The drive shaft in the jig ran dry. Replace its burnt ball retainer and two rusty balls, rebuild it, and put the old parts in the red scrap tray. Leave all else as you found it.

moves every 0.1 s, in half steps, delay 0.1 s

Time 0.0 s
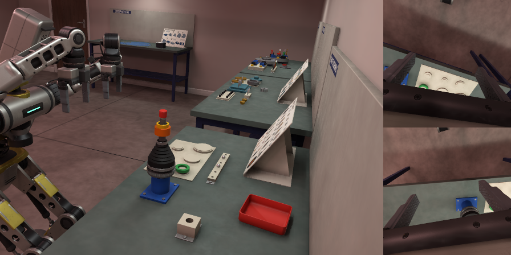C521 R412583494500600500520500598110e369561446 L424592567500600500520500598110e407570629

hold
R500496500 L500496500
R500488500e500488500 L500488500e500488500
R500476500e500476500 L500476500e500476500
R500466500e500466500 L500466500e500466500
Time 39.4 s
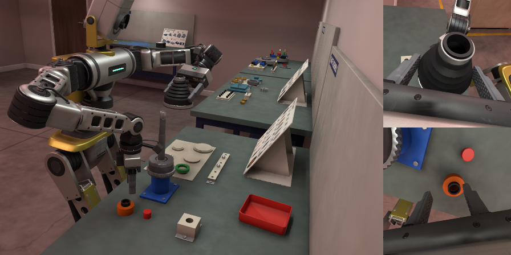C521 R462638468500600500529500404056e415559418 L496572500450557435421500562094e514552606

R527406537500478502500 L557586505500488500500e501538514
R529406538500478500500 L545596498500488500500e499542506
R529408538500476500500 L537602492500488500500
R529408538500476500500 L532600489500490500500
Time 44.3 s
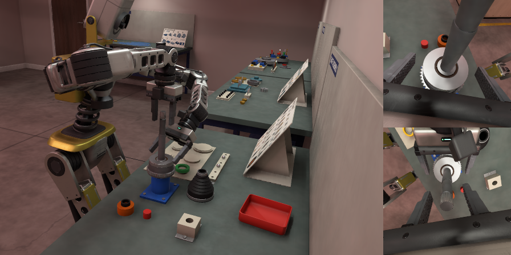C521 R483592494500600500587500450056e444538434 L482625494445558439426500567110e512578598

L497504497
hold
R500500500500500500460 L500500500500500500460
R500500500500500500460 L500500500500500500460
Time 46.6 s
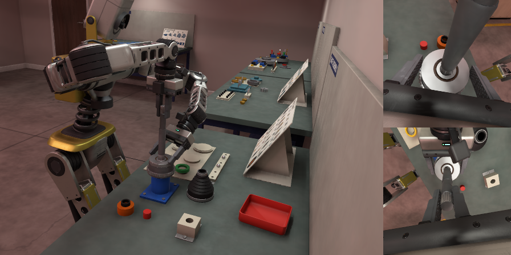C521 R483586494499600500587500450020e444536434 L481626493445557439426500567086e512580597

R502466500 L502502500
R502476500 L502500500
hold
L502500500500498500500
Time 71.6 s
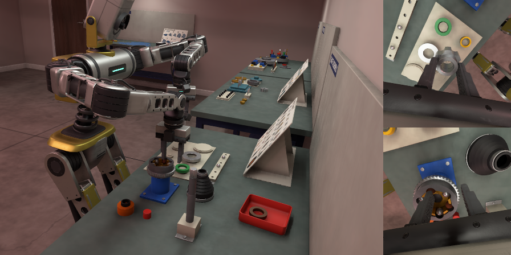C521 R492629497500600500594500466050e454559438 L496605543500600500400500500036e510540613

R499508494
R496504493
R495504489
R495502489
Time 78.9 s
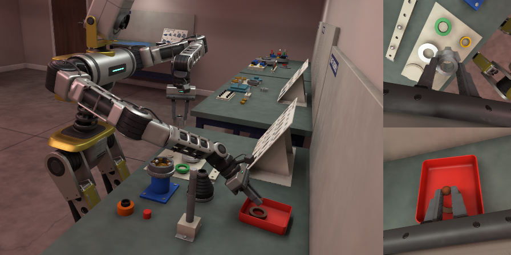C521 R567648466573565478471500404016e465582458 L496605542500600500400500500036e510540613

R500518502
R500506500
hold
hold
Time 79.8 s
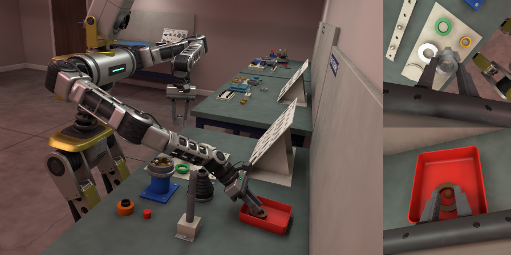C521 R567652466573564477471500404026e465585460 L496605542500600500400500500036e510540613

hold
hold
R500486500
R500462498
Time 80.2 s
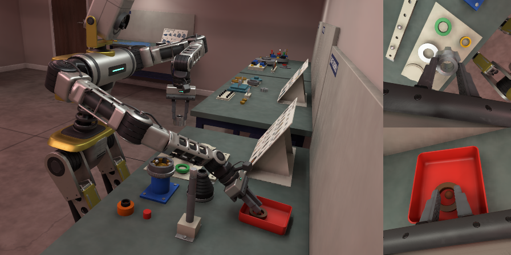C521 R567652466573564477471500404026e465585460 L496605543500600500400500500036e510540613

R496446499501502504524
R488446501505508511500
R466452506506514519500e501452477
R437454510510518526500
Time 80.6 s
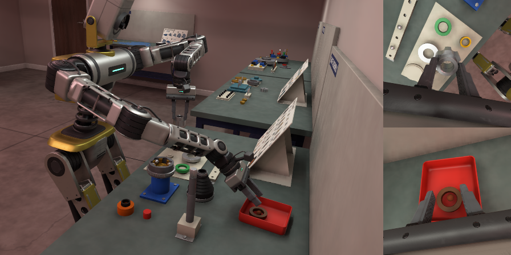C521 R566643466570567477468500405050e465579456 L496605542500600500400500500036e510540613

R413456516511520528500
R400460519512518526500
R396464520512516524500
R393466518511516522500e473466461
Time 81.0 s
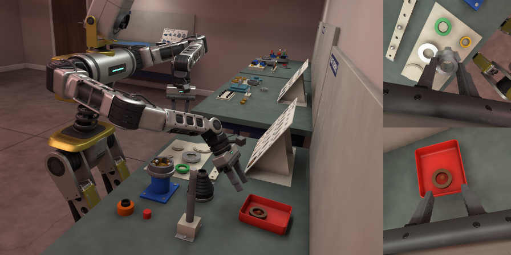C521 R549633470553581474456500410050e461569447 L496605543500600500400500500036e510540613

R392468521511516522500
R390474521511516522500
R390476521513516520500
R390476521513516520500
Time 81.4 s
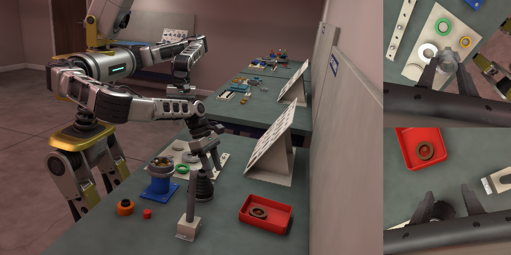C521 R526626474537590476446500416050e454563438 L496605543500600500400500500036e510540613

R388478522513516522500e467486471
R389482525515516521500e467486473
R389486527517518521500e465494473
R393492527519520522500e466498475
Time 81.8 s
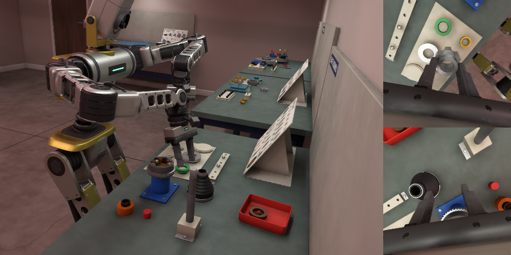C521 R502621479521596483437500422050e446560432 L496605543500600500400500500036e510540613

R411502522522520524500e469506480
R438514516521520522500
R463524510516516517500
R485532506509508510500
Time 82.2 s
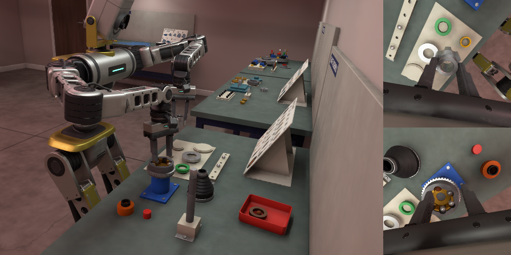C521 R483621484505600496426500432050e439561427 L496605543500600500400500500036e510540613

R497526503505504505500
R500512500
R500502500500500500500
hold
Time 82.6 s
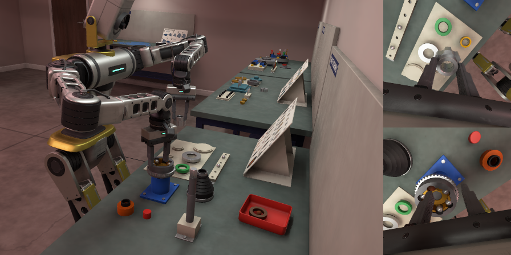C521 R481626485500600500424500435050e438564427 L496605543500600500400500500036e510540613

R500500500
R500508500
R500520502
R501524504
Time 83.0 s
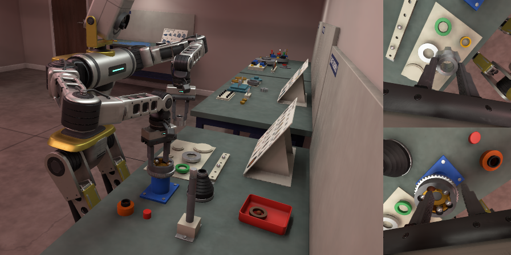C521 R481627485500600500424500435050e439564427 L496605543500600500400500500036e510540613

R500520502
R498512502
R495504505
R491504506
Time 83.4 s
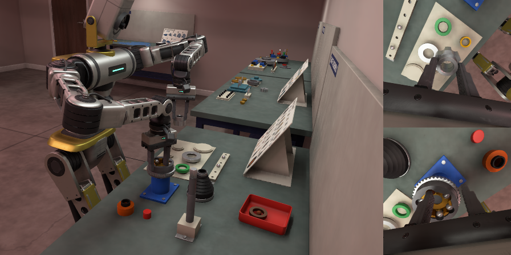C521 R481630485500600500424500435050e439566427 L496605543500600500400500500036e510540613

R491504506
R493498506
R495488503
R506482517500500500471
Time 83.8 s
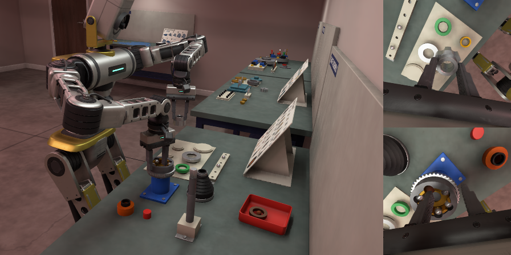C521 R480630487500600500424500435050e439566427 L496605543500600500400500500036e510540613

R520488543
R523496546500476500500
R512500526500434500500
R501500506500406500500e507486503
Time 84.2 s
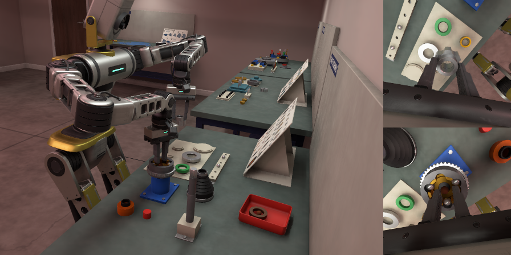C521 R483628494500600500428500430021e446566432 L496605543500600500400500500036e510540613

R500500500500398500500
R500500500500396500500
R502500500500396500500
R500500500500396500500
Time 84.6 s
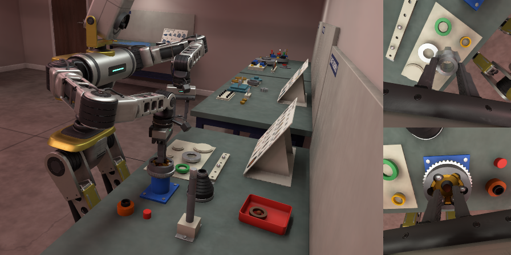C521 R483628494500600500494500400021e447564433 L496605543500600500400500500036e510540613

R500500500500396500500
R500504500500418500500
R500508498500460500500
R500508498
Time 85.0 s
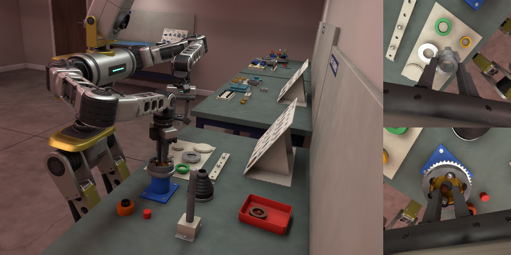C521 R483628494500600500561500421021e447563433 L496605543500600500400500500036e510540613

R500504500
hold
hold
hold
R498504498
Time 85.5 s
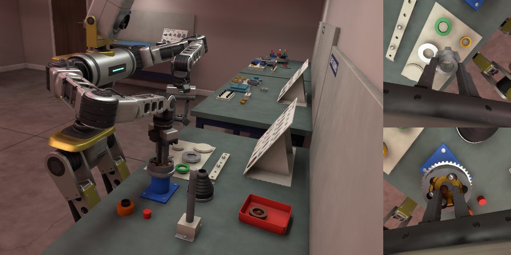C521 R483629494500600500565500424021e447564433 L496605543500600500400500500036e510540613

R497508497
R498514498
R498516500
R500516500e502498502
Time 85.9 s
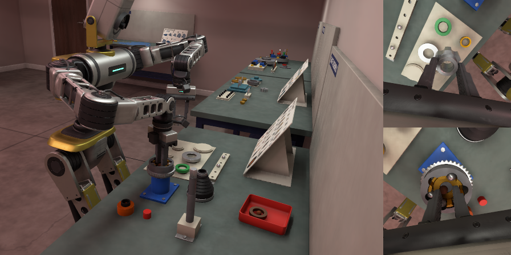C521 R483632494500600500565500424021e447565432 L496605542500600500400500500036e510540613

R500514500
R500516498
R499518496500500500493
hold
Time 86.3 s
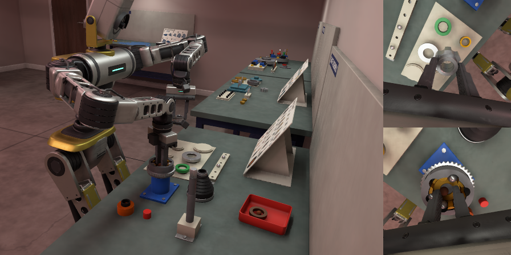C521 R483632495500600500565500424017e447564433 L496605543500600500400500500036e510540613

hold
hold
R503514493
R503510493
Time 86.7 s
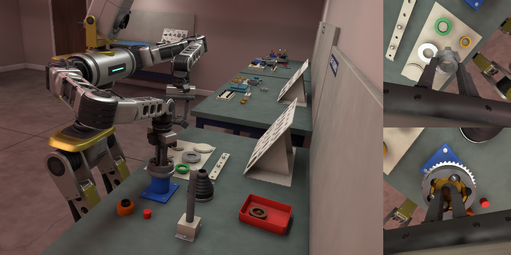C521 R482632495500600501565501424015e447565432 L496605543500600500400500500036e510540613

R503508493
R503506493
R501502496
R501500496
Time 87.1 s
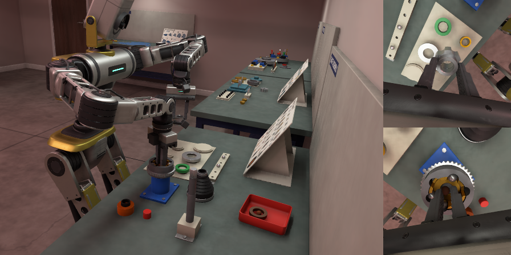C521 R483632494500600501565500424014e447564432 L496605543500600500400500500036e510540613

R500492498
R500482500
R500478500
R500480500
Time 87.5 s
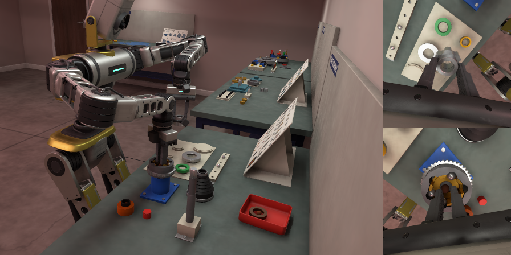C521 R483629494500600500565500424014e447563432 L496605542500600500400500500036e510540613

R500488500
hold
hold
R500500500500500500536
hold
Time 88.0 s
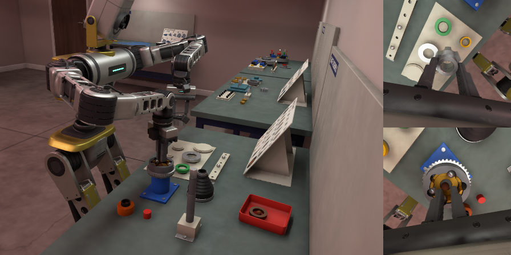C521 R483627494500600500565500424014e447562432 L496605543500600500400500500036e510540613

hold
hold
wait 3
R498500502
hold
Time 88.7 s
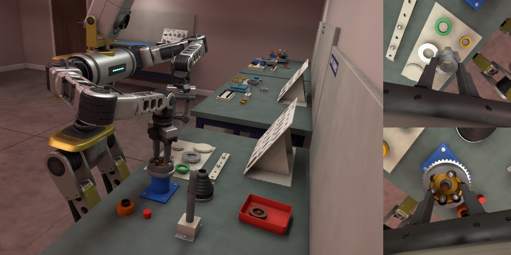C521 R483627494500600500565500424050e447562432 L496605543500600500400500500036e510540613

hold
hold
R500508498500500500471
R502516498
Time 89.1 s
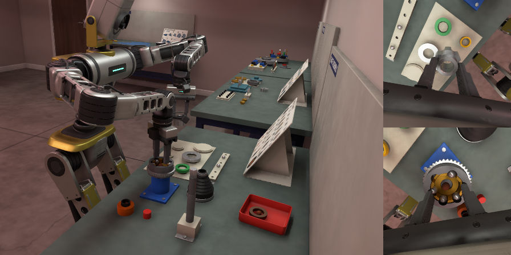C521 R483627494500600500565500424047e447562432 L496605543500600500400500500036e510540613

R502512498
R500504500
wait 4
R500502500
R500506500
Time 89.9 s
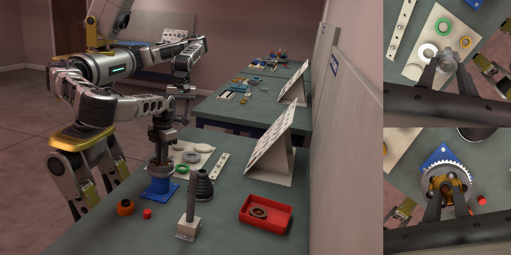C521 R483629494500600500565500424021e447563432 L496605543500600500400500500036e510540613

R500512500
R500516500
R500516500
R500514500
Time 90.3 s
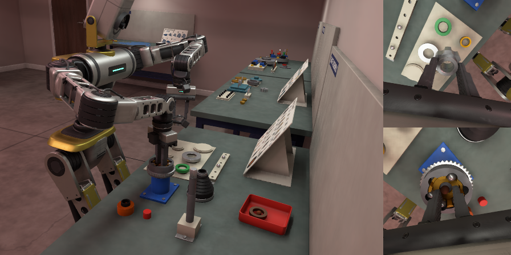C521 R483632494500600500565500424021e447564432 L496605543500600500400500500036e510540613

R500510500
R500508500
hold
hold
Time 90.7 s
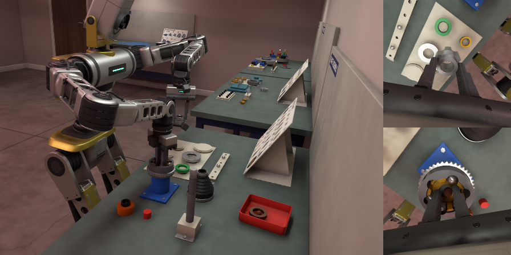C521 R483634494500600500565500424021e447566433 L496605543500600500400500500036e510540613

R500500500500500500493
hold
hold
hold
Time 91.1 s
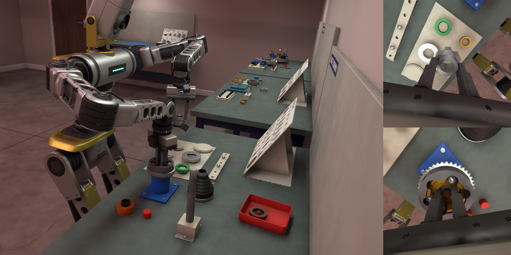C521 R483634494500600500565500424016e447566433 L496605543500600500400500500036e510540613

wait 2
R500490500
R500482500
R500474500
R500470500
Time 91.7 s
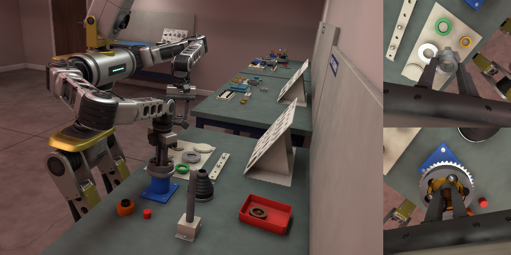C521 R483632494500600500565500424016e447565432 L496605543500600500400500500036e510540613

R500464500
R500462500
R500474500
R500490500
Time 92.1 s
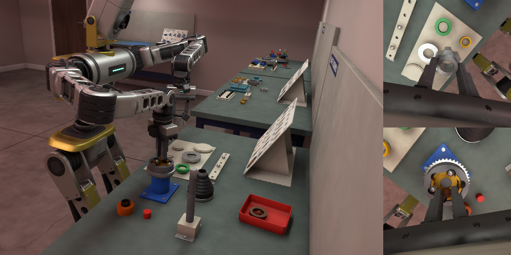C521 R483624494501600500565500424016e447561432 L496605543500600500400500500036e510540613

hold
hold
R525496492503508497500
R553490482506518492500
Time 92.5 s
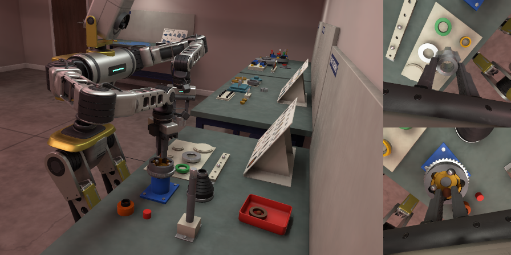C521 R483624494500600500564500423016e447561432 L496605543500600500400500500036e510540613

R576490472508526490500
R589496465508530488500
R594500464509532484500e502502502
R596504464509532484500e510502508
